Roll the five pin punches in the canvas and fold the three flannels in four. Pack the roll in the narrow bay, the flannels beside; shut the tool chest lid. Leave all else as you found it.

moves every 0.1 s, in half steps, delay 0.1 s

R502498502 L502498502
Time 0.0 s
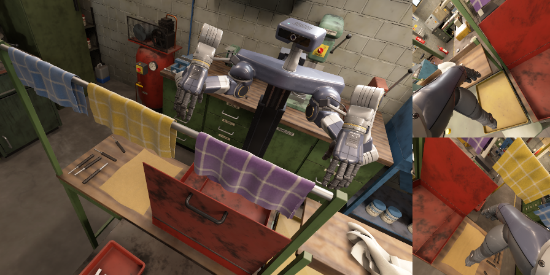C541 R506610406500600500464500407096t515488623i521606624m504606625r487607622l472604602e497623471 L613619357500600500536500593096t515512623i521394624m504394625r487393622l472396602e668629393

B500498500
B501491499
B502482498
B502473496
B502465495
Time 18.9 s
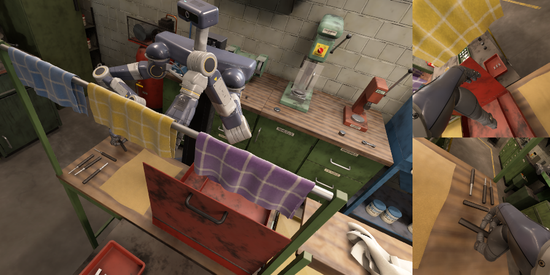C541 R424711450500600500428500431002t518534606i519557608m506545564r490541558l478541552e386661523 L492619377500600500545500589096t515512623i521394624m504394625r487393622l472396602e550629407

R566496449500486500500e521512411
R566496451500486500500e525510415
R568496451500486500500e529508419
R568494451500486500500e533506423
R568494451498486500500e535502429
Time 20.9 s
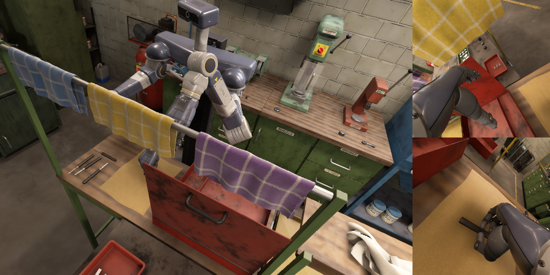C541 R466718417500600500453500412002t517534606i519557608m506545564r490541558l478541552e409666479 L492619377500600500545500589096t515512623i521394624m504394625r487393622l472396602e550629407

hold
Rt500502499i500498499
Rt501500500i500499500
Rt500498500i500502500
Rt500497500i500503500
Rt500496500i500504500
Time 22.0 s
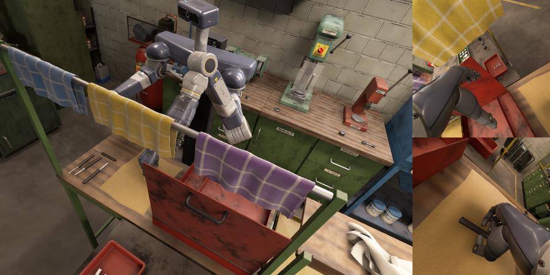C541 R466718417500600500453500412011t518528606i518565608m506544571r490540563l478540556e409666479 L492619377500600500545500589096t515512623i521394624m504394625r487393622l472396602e550629407

Rr500500502l500500502
Rm500500501r500500502
Rm500500501
Rl501500501
hold
R500494502l501499501
R500482504
R498466504i500501500e496482492
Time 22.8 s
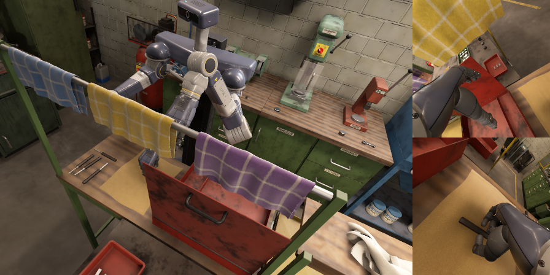C541 R466717417500600500453500412011t518528606i518565608m506544574r490540566l479540559e409665479 L492619377500600500545500589096t515512623i521394624m504394625r487393622l472396602e550629407

R496452504e494474490
R478452509e480478507
R449464518e459484536
R421478527e442488560
R409492532e437492577
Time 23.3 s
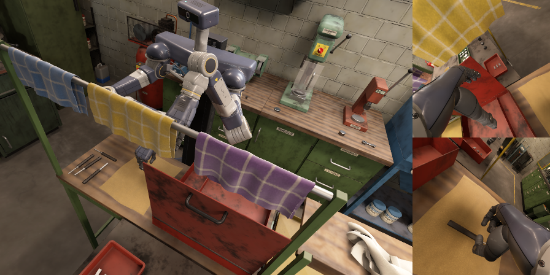C541 R458707420500600500453500412012t518528606i518566608m506544574r490540566l479539559e401660485 L492619376500600500545500589096t515512623i521394624m504394625r487393622l472396602e550629407

R403498532500498500500e441494586
R403498532e446492592
R405500534e454490594
R405500532e464490595
R403500532t500499501e472488595
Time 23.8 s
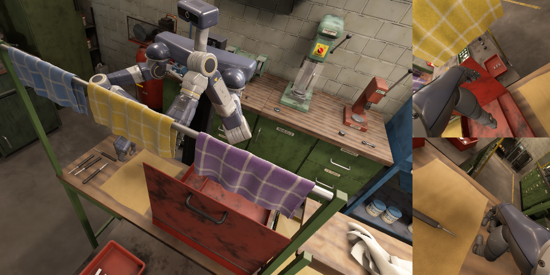C541 R432706428500600500454500411012t518528606i518566608m506544574r490540566l479539559e387658511 L492619377500600500545500589096t515512623i521394624m504394625r487393622l472396602e550629407

R403502534500498500500e478486593
R415508529t500499500e487490579
R435518523
R460524514
R486522507
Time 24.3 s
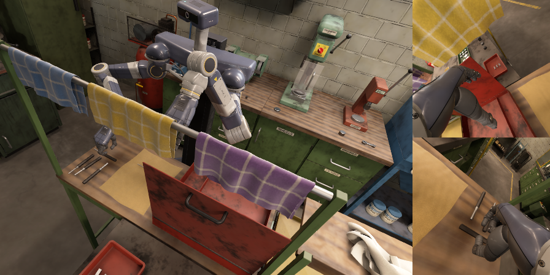C541 R410709436501600500455500411013t518527606i518566608m506544574r490540566l479539559e384657530 L492619377500600500545500589096t515512623i521394624m504394625r487393622l472396602e550629408

R500516502
hold
hold
hold
R502510498
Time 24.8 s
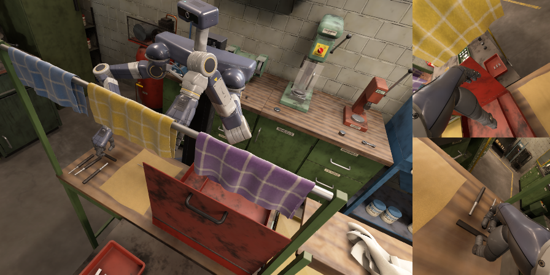C541 R409712436500600500455500411013t518527606i518566608m506544574r490540566l479539559e384658531 L492619377500600500545500589096t515512623i521394624m504394625r487393622l472396602e550629407

R502520496
R502524498
R502522500
R502516502
R500510502
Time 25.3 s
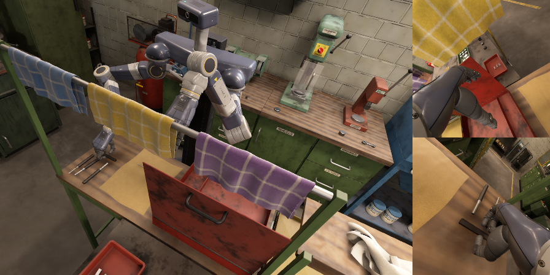C541 R409718435501600500455500411013t518527606i518566608m506544574r490540566l479539559e386661530 L492619377500600500545500589096t515512623i521394624m504394625r487393622l472396602e550629407

R500506502
R502504502
hold
hold
R500500500t500504500i500496500
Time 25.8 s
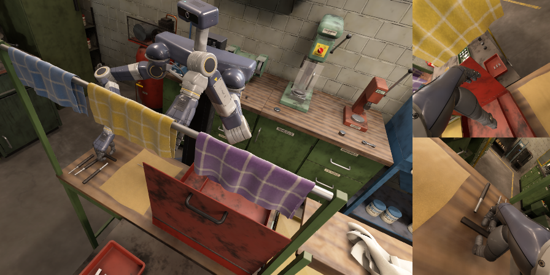C541 R409719435500600500455500411013t518527606i518566608m506544574r490540566l479539559e386662530 L492619377500600500545500589096t515512623i521394624m504394625r487393622l472396602e550629407

Rt500505500i501495500
Ri501495500
R502498502i501495500
Rt500497500i500495500
Ri500495500
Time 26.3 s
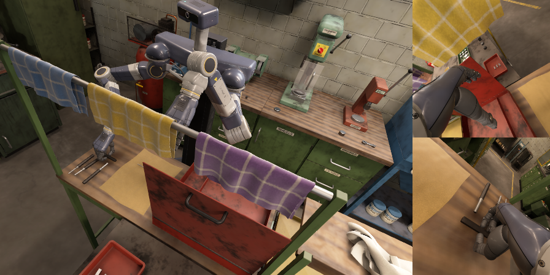C541 R409719435500600500455500411005t518531606i519559608m506544574r490540566l479539559e386662530 L492619377500600500545500589096t515512623i521394624m504394625r487393622l472396602e550629407

Rt500500499i500499499
Rt500504499i500498498m500500498r500500498l500500499
Rt500506499i500497498m500500497r500500497l500500497
Rm500500497
Ri501496499m500500497r500500497l501500498
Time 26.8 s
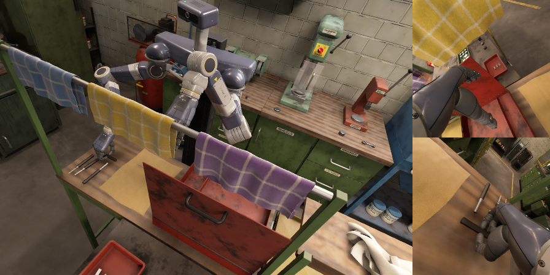C541 R409719435500600500455500411003t518532606i518557607m506544571r490540563l479539557e386662530 L492619377500600500545500589096t515512623i521394624m504394625r487393622l472396602e550629407

Rm500500497r500500497l501501498
R500492502m500500497l501501498
R502486502m500500497r500500497l500500498e496484494
R502482502t500503499i500495498m500500497r500501498l500500498e496482494
R502480502e496488494
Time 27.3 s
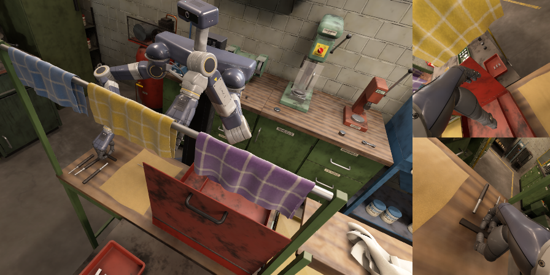C541 R409717435500600500455500411002t518533607i519557608m506544567r490540559l479540554e385660530 L492619377500600500545500589096t515512623i521394624m504394625r487393622l472396602e550629407

R502480502t500503498m500501498r500501499l500501499e496492496
R502478502
R500478500r500501499l500501499
R502482502
R502488502
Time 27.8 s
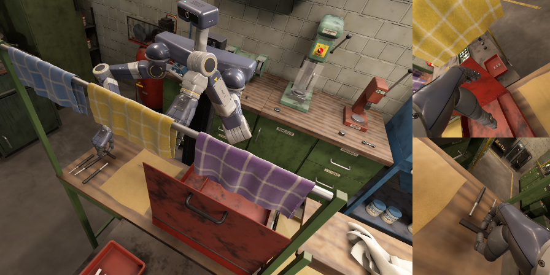C541 R409712435500600500455500411002t518533607i518556608m506545565r490542558l478541552e384657530 L492619377500600500545500589096t515512623i521394624m504394625r487393622l472396602e550629407

hold
hold
hold
R520498497
R540496490
R561496484
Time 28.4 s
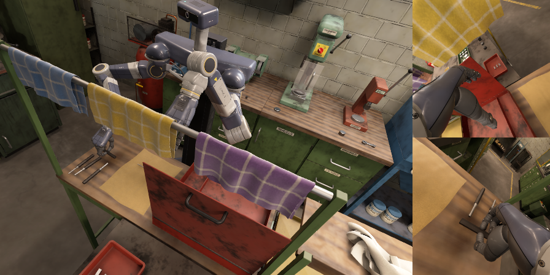C541 R412711435501600500455500411002t518533607i518556608m506545565r490542558l478541552e385658527 L492619377500600500545500589096t515512623i521394624m504394625r487393622l472396602e550629407

R577498481e511512432
R583496481e515510423
R583496481500502500500e521512421
R583496483e529512421
R585496483e535512421
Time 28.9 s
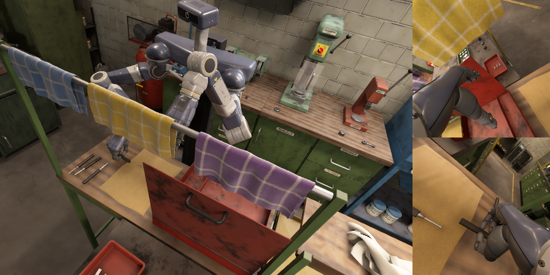C541 R435711428501600500454500411002t518533607i518556608m506545565r490542558l478541552e389662507 L492619377500600500545500589096t515512623i521394624m504394625r487393622l472396602e550629407

R585496481e541512418
R585496481e545510420
R585496481500502500500e551508424
R583498483e555506428
R577500483e554506436
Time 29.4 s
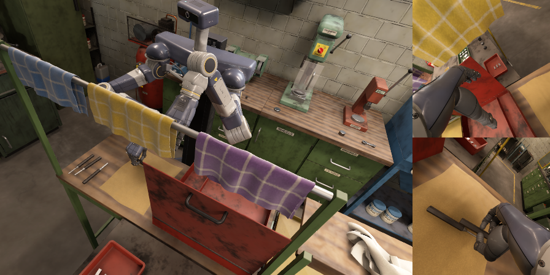C541 R456710423500600500453500412002t518533607i518556608m506545565r490542558l478541552e402664486 L492619377500600500545500589096t515512623i521394624m504394625r487393622l472396602e550629407

R565504485e550506450
R540510492
R516518499
R504520502
R500514502
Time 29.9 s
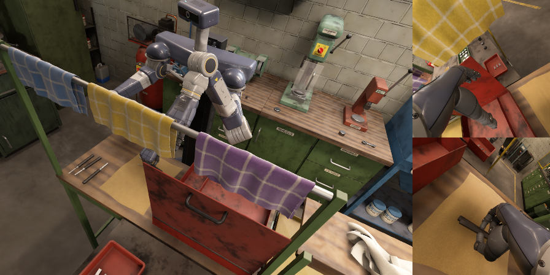C541 R468714420500600500453500412002t518533607i518556608m506545565r490542558l478541552e410667479 L492619377500600500545500589096t515512623i521394624m504394625r487393622l472396602e550629407

R498508502
R498504502
R500502502
hold
hold
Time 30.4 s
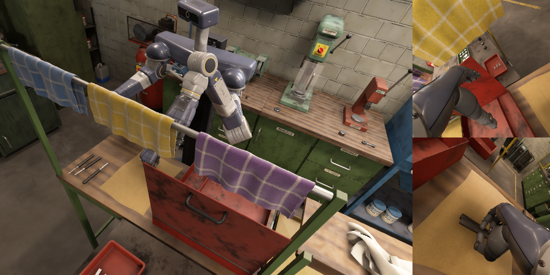C541 R467716420500600500453500412002t518533607i518556608m506545565r490542558l478541552e410667480 L492619377500600500545500589096t515512623i521394624m504394625r487393622l472396602e550629407

hold
Rt500502499i501498499
Rt501500500i500499500
Rt500498500i500502500
Rt500496501i499503500
Rt500495501i500504500
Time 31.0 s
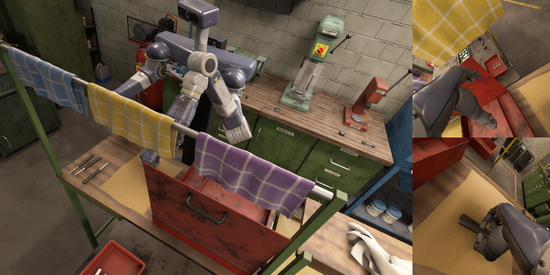C541 R468716420500600500453500412005t518531607i518558609m506545565r490542558l478541552e410667480 L492619377500600500545500589096t515512623i521394624m504394625r487393622l472396602e550629407

Rt499496500i499507500m500499503r500500502l500499502
Rt499500499i499505499m500499505r500499504l500499504
Rt500501499m500499507
Rm500500506r500500504l500500503
Rr500501503
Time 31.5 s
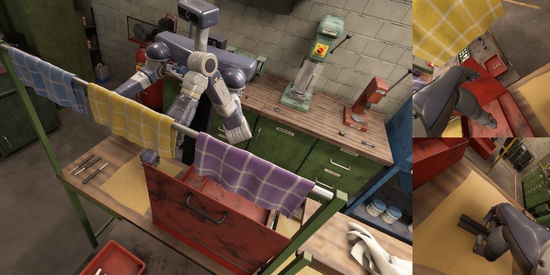C541 R467716420500600500453500412010t518529607i517564608m506544572r490541562l478540556e410667480 L492619377500600500545500589096t515512623i521394624m504394625r487393622l472396602e550629407

Rr500500502l500500502
Rm500500501r500500502
Rr500499502l501499502
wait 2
R500490502
R498480500
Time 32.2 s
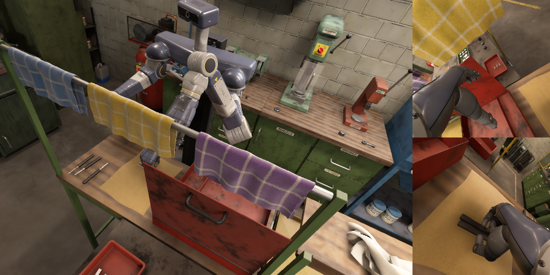C541 R467714420500600500453500412010t518529607i517565608m506544574r490540566l479539559e410667480 L492619377500600500545500589096t515512623i521394624m504394625r487393622l472396602e550629407

R492472500500504500500
R482468499500510500500e494484494
R470478495500520500500e496488496
R460488492500530500500e500498500
R454494492500536500500e500502502
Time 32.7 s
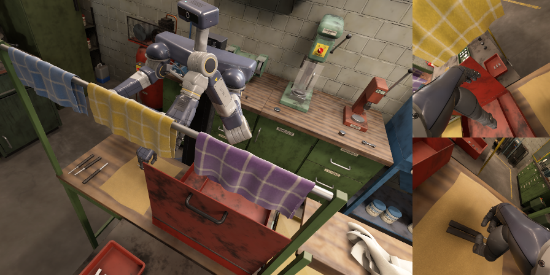C541 R461709419501600500441500419010t518529607i517565608m506544574r490540566l479539559e409665479 L492619377500600500545500589096t515512623i521394624m504394625r487393622l472396602e550629407

R452496492500536500500e500502500
R450496490500534500500e500502500
R450496490500534502500i500501500
R450496490500534502500
R452496490500534500500
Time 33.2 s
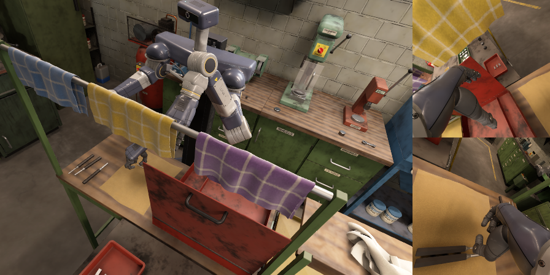C541 R447708415500600500418500443011t518529607i517565608m506544574r490540566l479539559e408665479 L492619377500600500545500589096t515512623i521394624m504394625r487393622l472396602e550629408

R452496490500536500500
R454496492500536500500t500499500e502494496
R454496492500534502500
R452494490500534502500
R452496490498534500500
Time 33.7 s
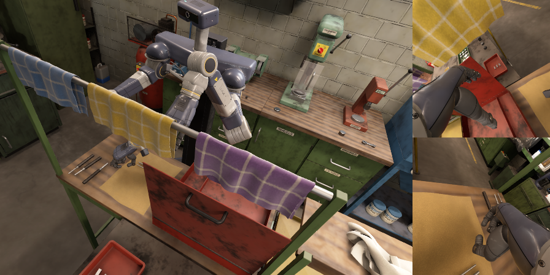C541 R434707412500600500404500474011t518528607i517566608m506544574r490540566l479539559e409665478 L492619377500600500545500589096t515512623i521394624m504394625r487393622l472396602e550629407

R450496492498534500500
R450496492500534500500
R450494490500534500500
R450496490500534502500e507484486
R452496490500534502500i500501500
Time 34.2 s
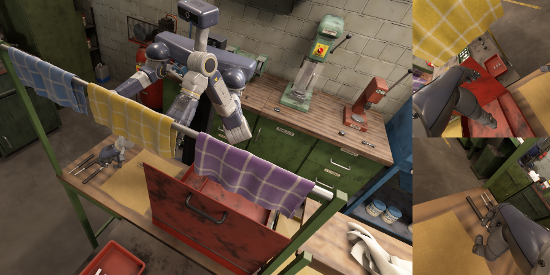C541 R420707409500600500400500506012t518528607i517566608m506544574r490540566l479539559e410663476 L492619377500600500545500589096t515512623i521394624m504394625r487393622l472396602e550629407

R452496490500534500500
R450496490500536500500
R452496490498536502500
R456498492498532502500t500499500
R466510495500524500500
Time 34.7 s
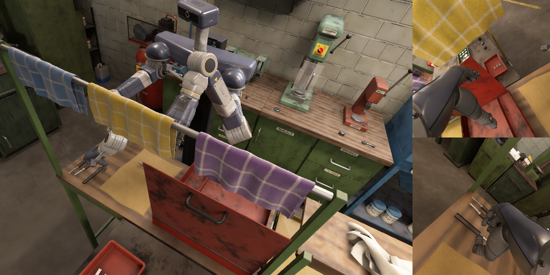C541 R406706406500600500408500538012t518528607i517566608m506544574r490540566l479539559e414659472 L492619377500600500545500589096t515512623i521394624m504394625r487393622l472396602e550629407

R476520497500516500500
R488524498
R496522502
R502512504
hold
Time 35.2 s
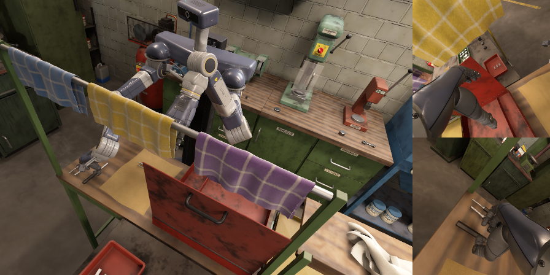C541 R403712405500600500411500545013t518527607i517567608m506544574r490540566l479539559e416660471 L492619377500600500545500589096t515512623i521394624m504394625r487393622l472396602e550629407

hold
hold
R498514502
R496528502
R498530504
R500522504
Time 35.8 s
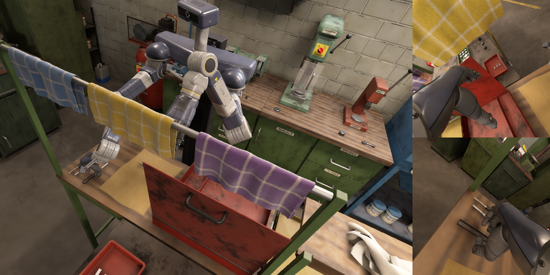C541 R403716405500600500411500545013t518527607i517567608m506544574r490540566l479539559e417662471 L492619377500600500545500589096t515512623i521394624m504394625r487393622l472396602e550629407

R500516504
R500512504
R500508502
hold
R500500502
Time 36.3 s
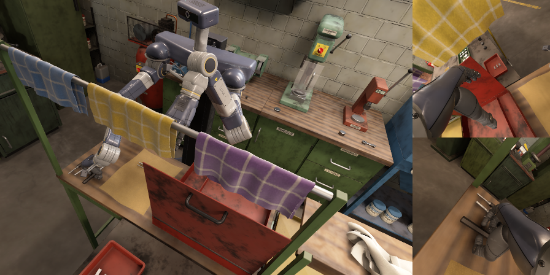C541 R403719406500600500411500545013t518527607i518566608m506544574r490540566l479539559e418664471 L492619377500600500545500589096t515512623i521394624m504394625r487393622l472396602e550629407

Rt500505500i500496500
Ri501495500
hold
Rt499500500i501495500
Rt500497499i500495500
